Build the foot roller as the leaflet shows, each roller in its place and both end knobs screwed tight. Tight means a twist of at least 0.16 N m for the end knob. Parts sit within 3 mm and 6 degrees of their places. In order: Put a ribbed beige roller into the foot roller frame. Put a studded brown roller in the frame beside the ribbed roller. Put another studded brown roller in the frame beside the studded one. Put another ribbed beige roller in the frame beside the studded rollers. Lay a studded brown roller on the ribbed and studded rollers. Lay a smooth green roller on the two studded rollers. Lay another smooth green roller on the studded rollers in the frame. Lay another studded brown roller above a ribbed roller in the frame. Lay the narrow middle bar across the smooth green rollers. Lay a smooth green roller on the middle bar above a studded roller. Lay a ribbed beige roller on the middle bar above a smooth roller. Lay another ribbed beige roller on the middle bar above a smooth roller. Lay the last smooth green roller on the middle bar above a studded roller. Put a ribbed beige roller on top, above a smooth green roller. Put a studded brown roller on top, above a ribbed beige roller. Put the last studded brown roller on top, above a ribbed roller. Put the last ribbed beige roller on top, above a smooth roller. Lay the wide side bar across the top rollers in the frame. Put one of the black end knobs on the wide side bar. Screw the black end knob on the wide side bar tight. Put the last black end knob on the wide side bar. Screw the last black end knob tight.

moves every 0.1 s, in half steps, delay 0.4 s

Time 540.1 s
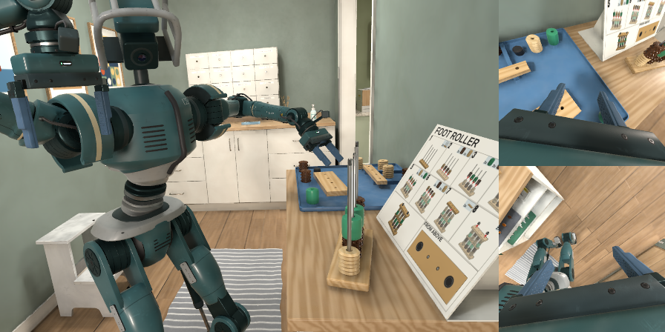C515 R426520383500600498443499418110e354485381 L564572527550568446426500432062e477527602

L462504594e421520494
L459508594500496500500e425520489
L461514585502496501500e435520487
L466528571502496501500
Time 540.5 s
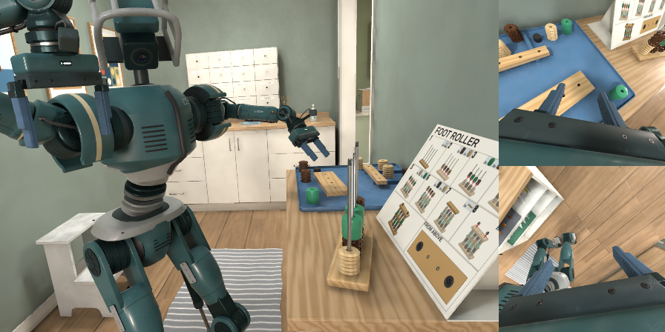C515 R426520383500600498443499418110e354485381 L556572547551567446427500431062e459531604

L473540556500496500500
L484542534
L494536516e496502499
L500520503
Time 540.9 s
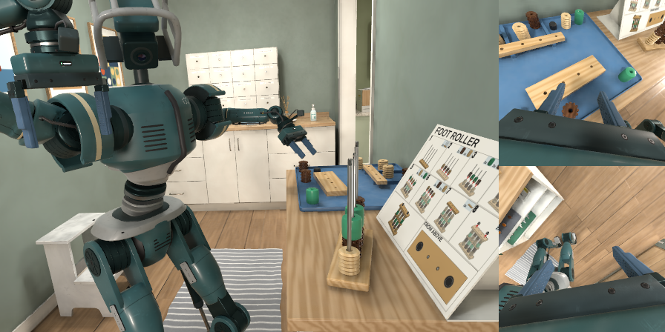C515 R426519383500600498443499418110e354485381 L549574563552568448429500429062e447534602

L500508500
hold
hold
L501510498500500500503
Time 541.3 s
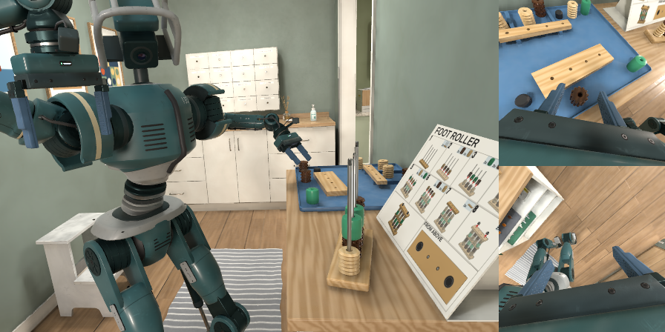C515 R426520383500600498443499418110e354484381 L546582569553567448430500428062e442537600

L503520497e507488504
L504530495500500500496e515480507
L505536494e519478508
L506536492e520484507
L506534492
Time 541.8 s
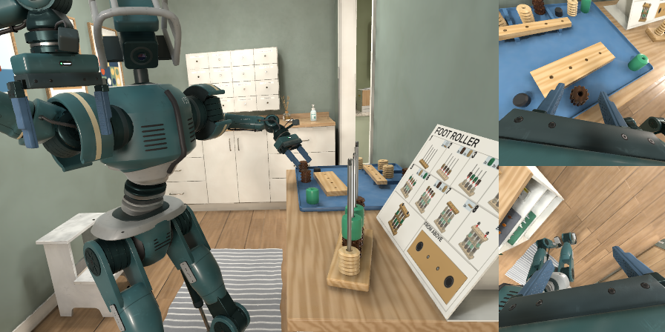C515 R426520383500600498443499418110e354484381 L546584569553567448430500428065e443536601

L505532494
L504524495
L503516497
L501510498
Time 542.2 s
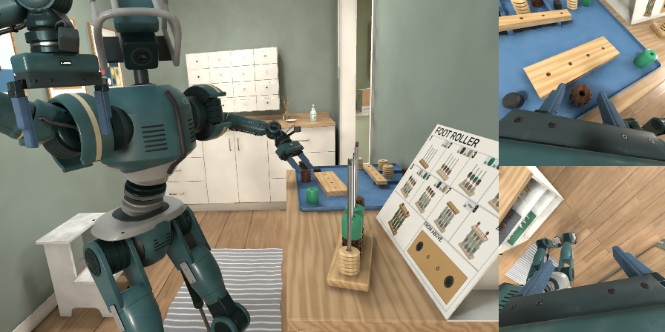C515 R426520383500600498443499418110e354485381 L547591568552568448430500428060e446533602

hold
hold
L500500500500500500460
L500500500500500500460
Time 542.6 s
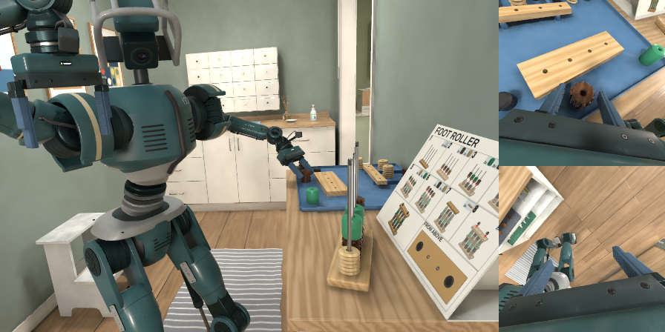C515 R426520383500600498443499418110e354485381 L548596567553568448430500428060e449534602

L500500500500500500460
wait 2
L500500500500500500460
L500500500500500500460
L500500500500500500490
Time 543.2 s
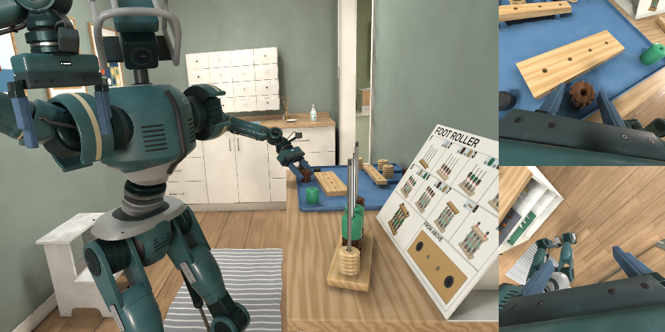C515 R426520383500600498443499418110e354485381 L548596567553568448430500428053e449534602

L500500500500500500490
L500500500500500500490
hold
hold
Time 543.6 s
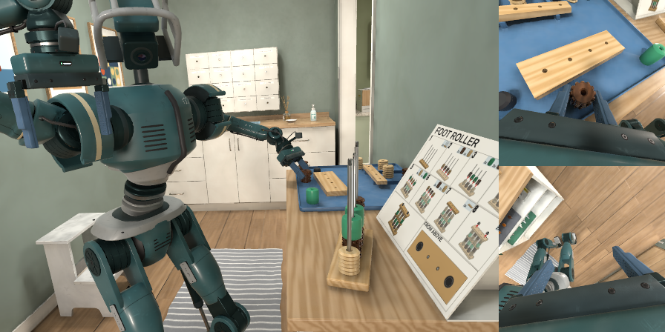C515 R426520383500600498443499418110e354485381 L548596567553568448430500428041e449534602

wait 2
L500486500
L500468500
L505450494
L513438485
L522424471e515468505
L525416461e522466505
Re502502501 L533422452e535464506
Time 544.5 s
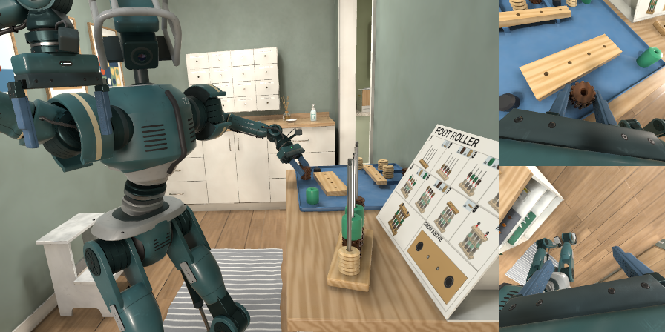C515 R426520383500600498443499418110e354485381 L549590567553568449430500428041e448531602

L541432443500502500500e550468506
L546440437e560470504
L548446431e567472502
L548446422e569476499
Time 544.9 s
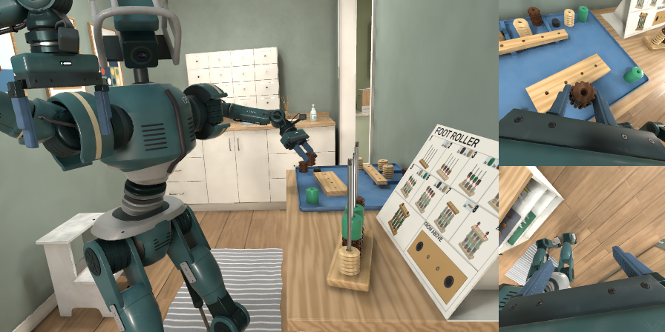C515 R426520383500600498443499418110e354484381 L553576560552568449430500428041e451525603

L545444420498498499500e575478493
L542450417500496500500e573488491
L539448420500494500500
L532448419500494500500
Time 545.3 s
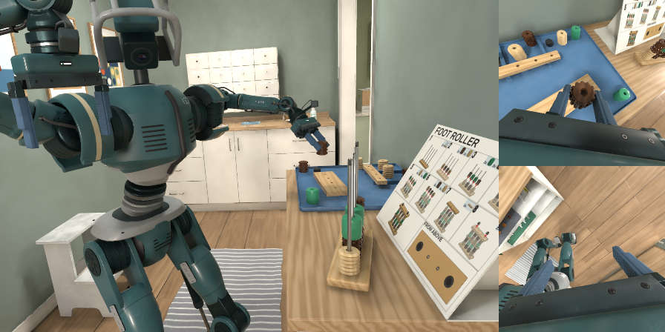C515 R426520383500600498443499418110e354484381 L564561544552568448430500429041e467517604

L526448417498492499500
L521448410498492499500
L518450408498490499500
L512450405500488500500
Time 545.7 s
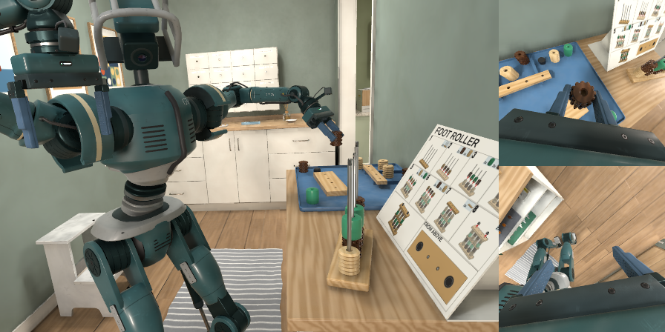C515 R426520383500600498443499418110e354485381 L571551527553568450432500427041e483516601

L507452409500486500500
L498454409500484500500
L491460408500484500500e596522421
L484466405500484500500e591514409
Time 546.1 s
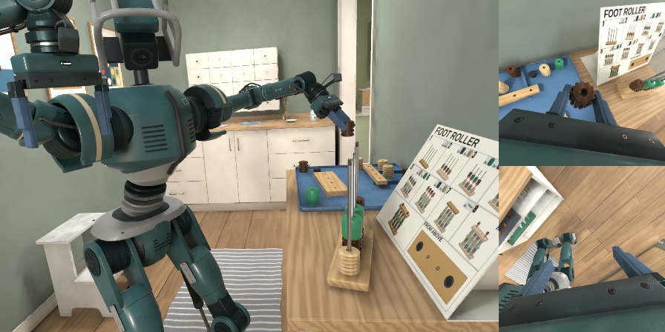C515 R426520383500600498443499418110e354485381 L575540508557568454437500422041e502520593

L481472405498484499500e583508400
L477478404500484500500e576506389
L475482405500484500500e566498385
L472484403500484500500e553490382
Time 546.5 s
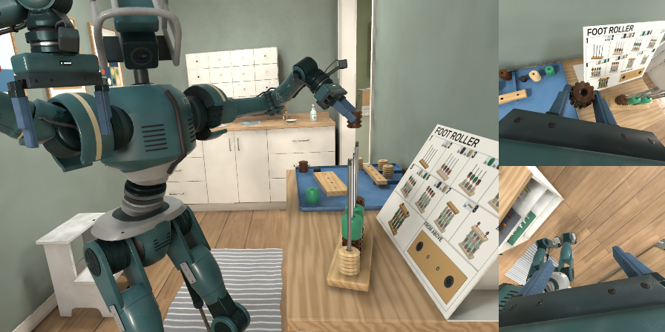C515 R426519383500600498443499418110e354484381 L574532491561568460445500416041e517524581

L469484400500486500500
L468486399500490500500
L468492402501492498500
L467494406498494499500e509474400
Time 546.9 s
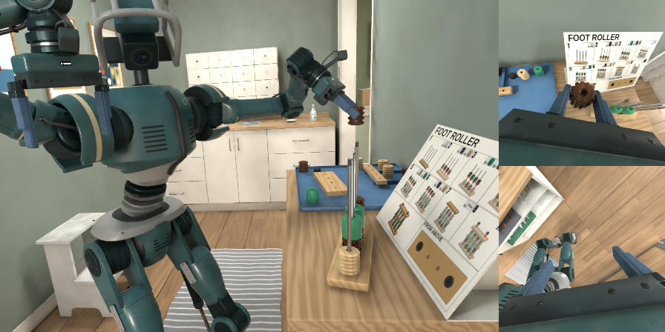C515 R426520383500600498443499418110e354485381 L568527469566568468457500410041e535525553

L465496405498496499500e500458408
L465496405500498500500e493448415
L465496405500498500500e487458413
L468498405e483474409
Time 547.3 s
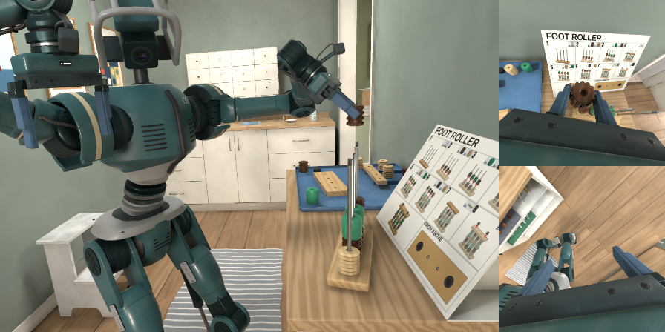C515 R426520383500600498443499418110e354484381 L561525448568568473463500407041e540521529

L468502402
L467504401
L468510405
L475514421
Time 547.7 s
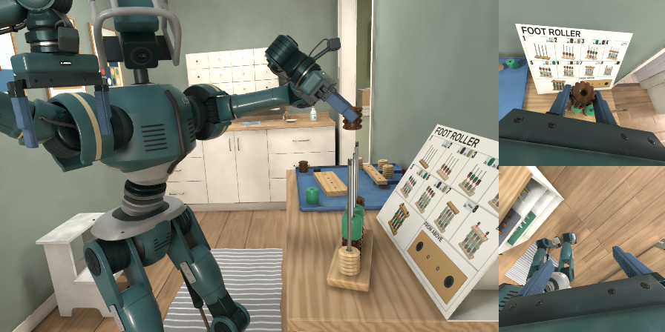C515 R426520383500600498443499418110e354485381 L554525428569568475465500406041e537512510

L481516439
L487516460
L491516474
L495514485
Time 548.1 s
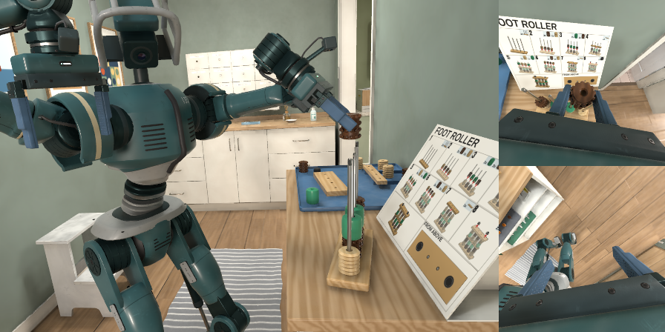C515 R426520383500600498443499418110e354484381 L548527409569568475465500406041e531511492

L498510493
hold
hold
L500500500
